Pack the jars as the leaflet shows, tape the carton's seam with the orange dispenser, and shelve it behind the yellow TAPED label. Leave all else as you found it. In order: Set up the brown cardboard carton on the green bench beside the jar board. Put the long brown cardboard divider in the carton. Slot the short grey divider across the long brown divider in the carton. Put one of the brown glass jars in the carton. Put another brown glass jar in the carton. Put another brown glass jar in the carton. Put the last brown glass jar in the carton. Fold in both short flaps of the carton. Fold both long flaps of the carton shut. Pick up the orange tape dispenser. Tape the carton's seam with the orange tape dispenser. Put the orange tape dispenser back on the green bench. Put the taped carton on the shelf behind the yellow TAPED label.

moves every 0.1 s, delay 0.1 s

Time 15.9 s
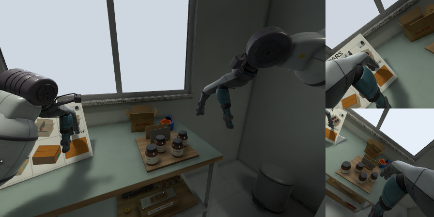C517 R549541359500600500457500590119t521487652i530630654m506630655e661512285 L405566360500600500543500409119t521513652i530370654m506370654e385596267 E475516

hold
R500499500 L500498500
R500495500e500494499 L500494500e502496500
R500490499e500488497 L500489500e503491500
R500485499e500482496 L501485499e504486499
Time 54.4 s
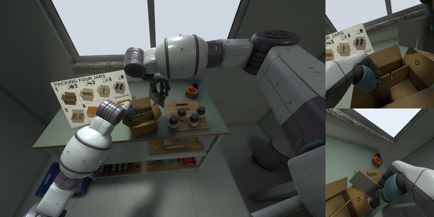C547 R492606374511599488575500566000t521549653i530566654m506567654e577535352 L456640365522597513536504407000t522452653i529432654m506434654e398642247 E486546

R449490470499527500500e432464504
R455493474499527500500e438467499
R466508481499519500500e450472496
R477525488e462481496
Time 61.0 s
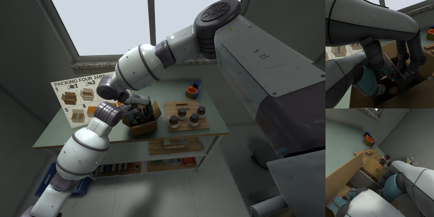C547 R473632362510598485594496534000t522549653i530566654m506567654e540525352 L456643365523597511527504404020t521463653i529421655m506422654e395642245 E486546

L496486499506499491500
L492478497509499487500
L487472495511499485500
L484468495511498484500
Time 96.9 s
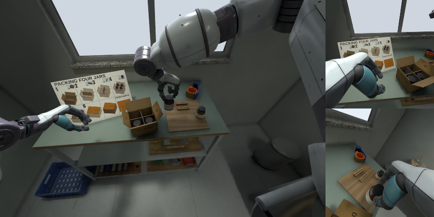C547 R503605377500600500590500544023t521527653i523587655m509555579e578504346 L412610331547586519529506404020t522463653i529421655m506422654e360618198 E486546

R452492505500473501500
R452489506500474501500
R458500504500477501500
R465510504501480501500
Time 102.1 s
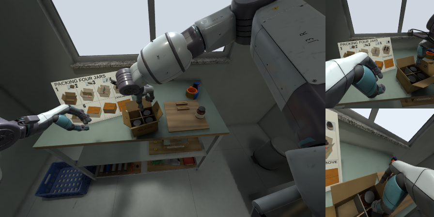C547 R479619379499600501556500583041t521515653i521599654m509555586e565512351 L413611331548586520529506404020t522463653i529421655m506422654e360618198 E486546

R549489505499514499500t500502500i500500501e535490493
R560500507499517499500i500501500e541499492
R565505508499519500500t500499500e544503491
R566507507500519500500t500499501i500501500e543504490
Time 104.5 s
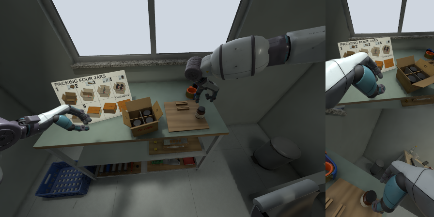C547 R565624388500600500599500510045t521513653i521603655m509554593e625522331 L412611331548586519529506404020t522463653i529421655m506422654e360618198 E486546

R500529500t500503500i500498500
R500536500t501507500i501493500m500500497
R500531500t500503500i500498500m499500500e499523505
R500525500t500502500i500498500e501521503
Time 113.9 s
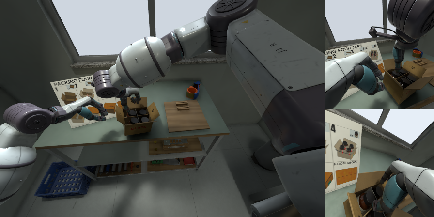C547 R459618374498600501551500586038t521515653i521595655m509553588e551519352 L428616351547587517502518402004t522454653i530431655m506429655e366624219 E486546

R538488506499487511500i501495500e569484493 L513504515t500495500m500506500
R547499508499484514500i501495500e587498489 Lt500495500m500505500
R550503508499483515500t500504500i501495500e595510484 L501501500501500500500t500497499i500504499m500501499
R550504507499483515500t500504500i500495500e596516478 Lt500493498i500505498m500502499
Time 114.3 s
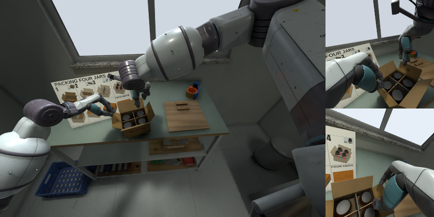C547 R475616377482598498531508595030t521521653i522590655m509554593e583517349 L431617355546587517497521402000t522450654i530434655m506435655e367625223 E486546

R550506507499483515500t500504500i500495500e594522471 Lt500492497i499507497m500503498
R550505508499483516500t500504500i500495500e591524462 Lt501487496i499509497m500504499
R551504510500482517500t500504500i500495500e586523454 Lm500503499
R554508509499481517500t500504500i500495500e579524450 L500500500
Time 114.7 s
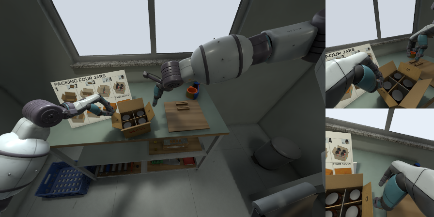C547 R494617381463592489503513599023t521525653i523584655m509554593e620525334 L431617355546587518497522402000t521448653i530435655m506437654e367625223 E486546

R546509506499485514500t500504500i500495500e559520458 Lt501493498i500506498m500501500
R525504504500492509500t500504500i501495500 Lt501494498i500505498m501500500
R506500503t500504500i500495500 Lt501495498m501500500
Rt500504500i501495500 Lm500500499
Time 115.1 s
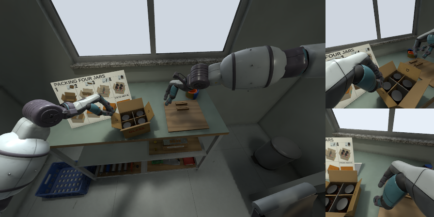C547 R506618382453586483487513598016t521530653i523578655m509554593e635530324 L431617355546587518497521402000t521449653i530435655m506437654e366625223 E486546

Rt500504500i501495500 Lt501492497i499506497m500501499
Rt500504500i501495500 Lt502489497i499508497m500502499
Rt500504500i500495500 Lt502489496
R503499500t500504500i500495500 L502499500
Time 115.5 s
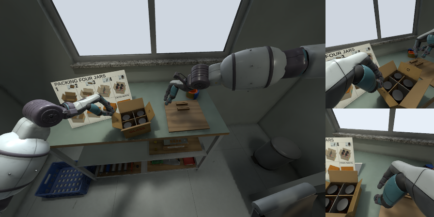C547 R506619382453586483488513598008t521534653i524573655m509554593e636530323 L431617355546587517497521402000t521448653i530435655m506437653e367625223 E486546

R502498500t500504500i500495500 Lt502491497i500508497
Rt500504500i501495500 L500500500t502490496i500509496
Rt500505500i501495500
Rt500505500 Lt502489497i499508497
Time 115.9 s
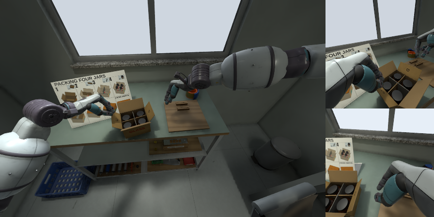C547 R506618382453586483488513598000t522540653i525567656m509554593e636530323 L431617355546587517497521402000t521448652i530436654m506437653e367625223 E486546

Rt500505500
R499500500t500505500
R491504499t500505500 L492500497t502491497i500508497
R479508497t500505500 L481500494t501494498i500507498m500501500
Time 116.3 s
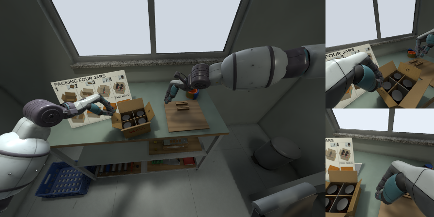C547 R504619382453586483488513598000t522546653i525565655m509554593e635530324 L429617354546587517497521402000t521447653i530435655m506437654e366625222 E486546

R471512494500499500500t500505500 L473500492500499500500i500506498
R469513494t500505500e476505520 L472501492
R477515495t500501499i500498499 L482513495t501495498
R488517497t500505498i501494498m500500498 L496529499t501494498
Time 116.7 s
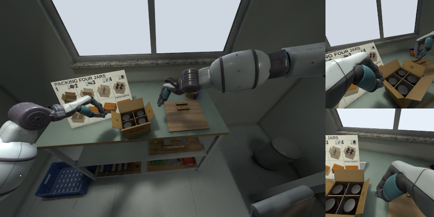C547 R493625379453587482487513598000t522548653i525565655m509554593e627533332 L420620351546587518498521402000t521448653i530435655m506437654e363622215 E486546

R494523498t501510496i502488496m500500496 L507537502
R493526498t501514496i502485495m500499496 L512533504t502492497i499507497m500501499
R483520495t501514496m500500496 L519521507e517516505
R473506490i502486495m500500496 L527507510t502491497
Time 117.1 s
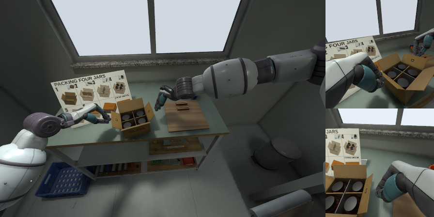C547 R489634378453586482487513598000t521549653i525563655m509553589e622539335 L425632353546587517497521402000t521448653i530435655m506437653e368628214 E486546

R467495488t501507498i501494498m500500496e476500515 L532498512t502489497i499508497m500502499
R467495487t501505499i501497499m500500496e474499516 L535497511
R468497487t501504499i501498499m500501499 L534498511
R470499488t501504499i500498499m500501502 L531498511t502492498i500507498m500501500
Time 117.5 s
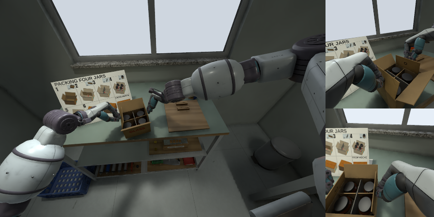C547 R476632373453586482487513598000t521548654i526563655m509554584e612540341 L439631358546587518497521402000t520447653i529435655m506437653e376633223 E486546

R475505490t501504499i500499500m500500504 L525504509t502494498i500506498
R480510493t501505499i500499500m500500504 L518508506t502495498i500506498m500501500
R487510496m500500503 L512510503t501496499i500505498m500500499
R494509497t501509497i501493498m500500501 L506509502t501495498i500505498
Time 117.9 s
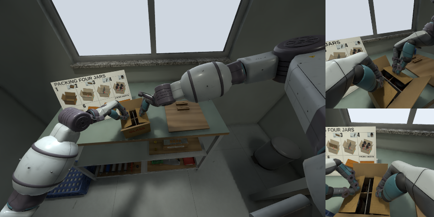C547 R467635369453587482487513598000t521548654i525565655m509554589e604543345 L447634361546587518497521402000t520448653i530435655m506437653e381637228 E486546

R498506498t501510497i501491497m500500497 L503506501t502493498i500506498m500501500
R500502499m500500496 Lt502491497i500507497
R503490501m500500496e502490499 L497491499t502490497i499508497m500502500
R507478503t501508497i501492497m500500496e507480496 L493478498t501493498i499506498
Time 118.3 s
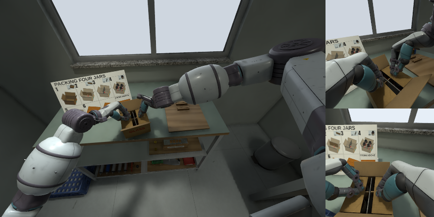C547 R467635369453586482487513598000t521549653i525564655m509554586e604543345 L447634361546587518497521402000t521448653i530435655m506437654e381637228 E486546

R510464505t502509497i502491497 L488464496i499506498m500501499
R514457506t502514495i502486495m500501497 L485457495t502495498i500506498
R511468504m500501497 L489468496i500505498
R505485502i502486495m500501497 L496486498t502494498i500506498
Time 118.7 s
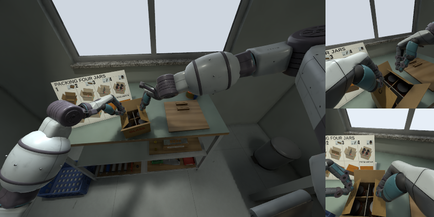C547 R472620372453586483487512598000t521550653i525564655m509555582e610534342 L442619360546587518498522402000t521448653i530435655m506437653e375632231 E486546

Rt502511496i502489496 Lt502491497i499508497
Lt502490497m500502499
L499499501
Rt502514496i502486495
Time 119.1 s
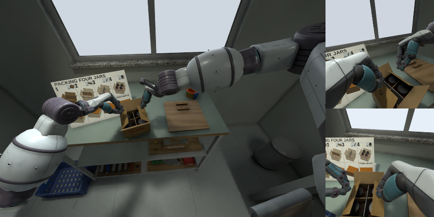C547 R472619371453586482487513598000t521550653i525564655m509556580e610533341 L442618359546587518498521402000t520448653i530435655m506437653e375631231 E486546

Lt502492497i500507497m500501499
R499500499m500500499 L499500500t502492498m500501500
Rt502505498i501495498m500500501 Lt502492497
Rt501502499i500499499m500499504 Lt502490497i499508497m500502499
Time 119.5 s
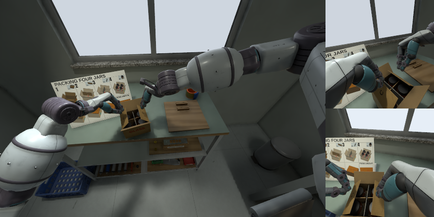C547 R472619371453586482487513598000t520549653i525563655m509556579e610533342 L442618360546587518497521402000t520447653i530435655m506437654e375631231 E486546

Rt501501500i500501500m500499508 Lt502492498i499507498m500501500
Rt501507498i500497499m500499508 Lt502492497m501501499
Rm500500504 Lt502494498i500506498
Rt501506499i500499500m500500502 Lt502497499i500505498m501500500
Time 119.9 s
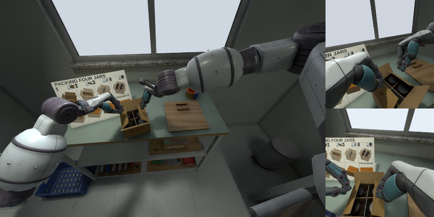C547 R472619371453586482487513598000t520547654i525562654m509554588e610533342 L442618360546587518497521402000t520447653i530435655m506437654e375631231 E486546

Rt501507498 Lt502493497i500507497m500501499
Rt501506498 Lt502491497i499507497m500502499
Rt502508498i501495499 Li499508497
Rt502511497i502490497m500500498 Lt502489497
Rt502513496i502488496m500500496
Rt502515495i502486495 Lt502490497
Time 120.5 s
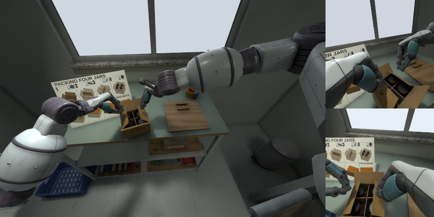C547 R472619371453586482487513598000t520550653i526564655m509554587e610533342 L442618360546587518497521402000t520447653i530435655m506437653e375631231 E486546

Rt502508497i501492497m500500496 Lt502493498i499507498m500501500
Rt502506498i501495498 Lt502494498i500506498
R495498513500499502500t502509497i501492497m500500499 L502500500502506502500t501500499i500501499m500496501
R486496532499498505500t503514495i502486495m500501498e490499505 L507500500504515507500t501520502i500485502m499482502
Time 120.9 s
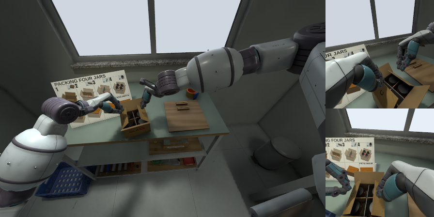C547 R471619372453586482486513598000t520550653i525564655m509554583e609533342 L442618360546587518497522402000t520447653i530435655m506437654e374631232 E486546

R480495546499497508500m500501497e485499507 L510499501506522510500t501535502i501467501m499460501
R479495550499497509500e483500508 L511499501507524510500t501541501i500463500m500465500
R480496550499497510500m500500498e481502509 L511500501507524510500t500531499i499475499m501478499
R480495548500497510500e478502510 L512499499507524511500t500516498i499484498m501487499
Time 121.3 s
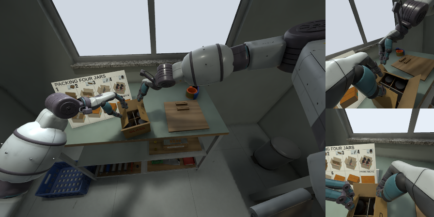C547 R463617390445580478481513597000t520550653i525564655m509555580e602533345 L446619359538592513464527411061t521483655i531402656m506400655e370624238 E486546

R484505538501498508500m500500499 L512498499507524511500
R491526522 L512498500506524510500
R497533508500500501500 L511499500506524510500i500498500
R500518502 L511498501507524510500
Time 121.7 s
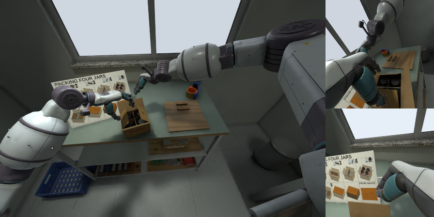C547 R457624403439576476477512596000t520550653i525564655m509555579e595538348 L451618359525596511429526435081t521493653i530391655m506391655e369619247 E486546

L512498500507524511500
R500500498 L512499498506524511500
L512499498506524511500
L511499499506524511500
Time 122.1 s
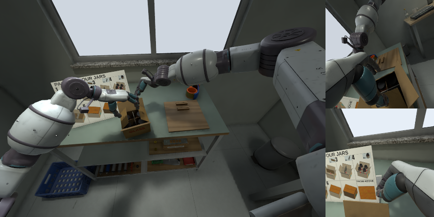C547 R457625403439575476477511597000t520550653i525564655m509555579e595539349 L454618359515598513409519462082t521493653i530391655m506391655e371614258 E486546

L511500500506524511500
L511500499506523510500t500499500i500501500m500501500
L508509499505517508500
L503522500502508504500t500498500i500499500
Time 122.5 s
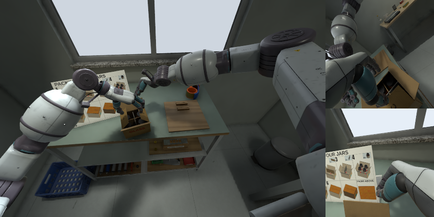C547 R457625403439575476477511597000t520550653i525564655m509555579e595539348 L458618359505598519400506496081t521493653i530391655m506391655e373610267 E486546

L501530500t500495500i500502500m500503500
L500529501t500495500i500504500m500505500
L500525500t500494500i500504500
L500520500t500495500i500498500m500505500
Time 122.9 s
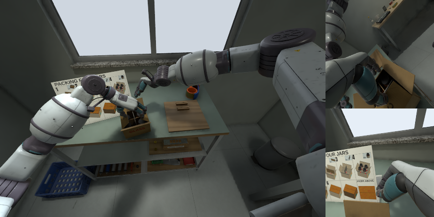C547 R457625403439576477477511597000t520550653i525564655m509555579e595539348 L459630359504598519400504500073t521489653i530394655m506395655e375614264 E486546

L500515500t500497500i500501500m500501500
L500512500t500494500i500505500m500502500
L500507500t501490500i500509500m500503500
Lt501489499i500509499m500504499
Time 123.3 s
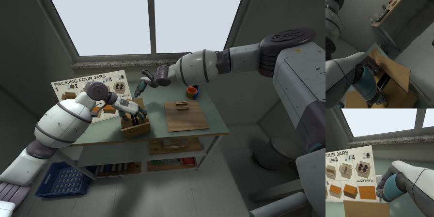C547 R457625403439575477477511597000t520550653i525564655m509555579e595539348 L459636359504598519400504500066t521484653i530396655m506398655e375616262 E486546

Lt501489499i500507499m500505499
Lt500496500i500505500
Lt500502500i500501500m500501500
Lt500505501m499499501
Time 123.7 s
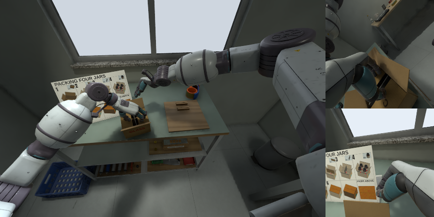C547 R457625403439575477477511597000t520550653i525564655m509555579e595539348 L459636359504598520400504500049t522474652i529405654m506403654e375616262 E486546

Lt500506500i500498500
R499500501 Lt500506500i500497500m500498500
hold
Lt500504501
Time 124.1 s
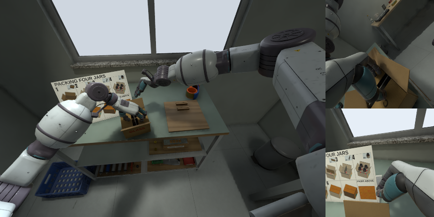C547 R456625403439575477477511597000t520550653i525564655m509555579e594539349 L459636359504598520400504500056t521479653i530403654m506401654e375616262 E486546

Li500498500
hold
Lt500503500
R501503500
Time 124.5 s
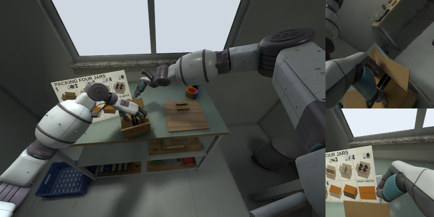C547 R456625403439575477477511597000t520550653i525564655m509555579e594539349 L459636359504598520400504500059t521481653i530401654m506401654e375616263 E486546

R502514496
R504522490
R508516479
R512503470
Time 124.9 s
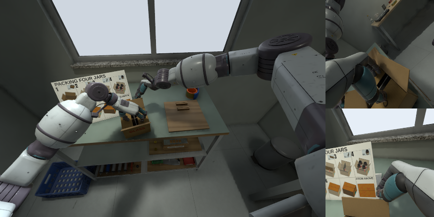C547 R458631400439576476477512597000t520550653i525564655m509555579e598545347 L459636359504598520400504500061t521482653i530401654m506401654e375616262 E486546

R513496466e526508489
R513497467e523506489
R511501470e520507490 Lm500499500
R509505474e516508491
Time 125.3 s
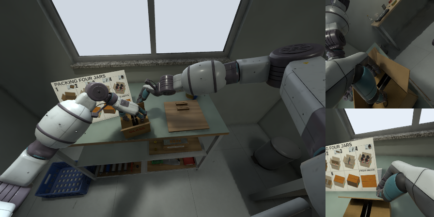C547 R463630387439576477477511597000t520550653i525564655m509555579e608549343 L459636359504598520400504500062t521483653i530401654m506401654e375616263 E486546

R507509479e512510494 Lt500502500i500498500m500498500
R505510484e508510495 Lt501505500i500495500m500495500
R503512489e505509497 Lt500507500i500494500m500494500
R501507495e502506498 L499497501t501507500i500495500
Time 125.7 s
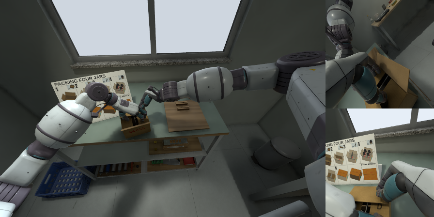C547 R466634378439576477477511597000t520550653i525564655m509555579e612553341 L459636359503598520400504500067t521485653i530398654m506397654e375616263 E486546

R501507497e501504499 L499484499t501505500
Re500501500 L499467498t501496500i500503500m500502500
L498455497t500493500i500506500m500505500
L497456493t500491500i500508500m500507500
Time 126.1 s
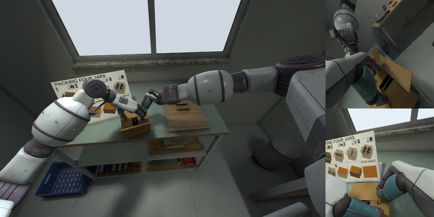C547 R467635377439575477477511597000t520550653i525564655m509555579e612554340 L459627359504598520400504500072t522488653i530396654m506395654e374612265 E486546

L497464484t500491500i500509500m500508500
L498479472t500490500i500510500m500509500
L501492460t500491500i500506500m500511500
L504499455t500498500i500504500m500504500
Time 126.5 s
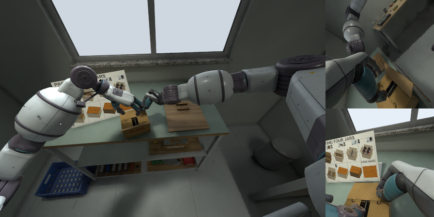C547 R467635377439575476477511597000t520550653i525564655m509555579e612554340 L458614347504598520400504500048t522476653i529408654m506407654e369609261 E486546

L509503455t500498500i500504500m500504500
L512508460t500502500i501500500m500499500
L510522474t500498500i500501500m500501500
L505536489t499500500i500501500
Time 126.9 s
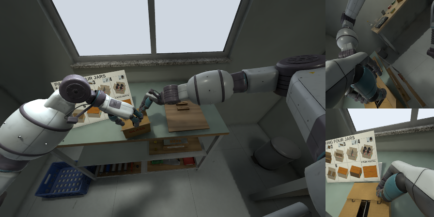C547 R467635377439575476477511597000t520550653i525564655m509555579e612554341 L462618332503598520400503500045t522475653i530410654m506409654e365612251 E486546

L500539501t500499500i500500501m500499500
L497531510t500495500i500503500m500501500
L493516520t500499500i500501500
L490503529t500498500i500502499m500501500
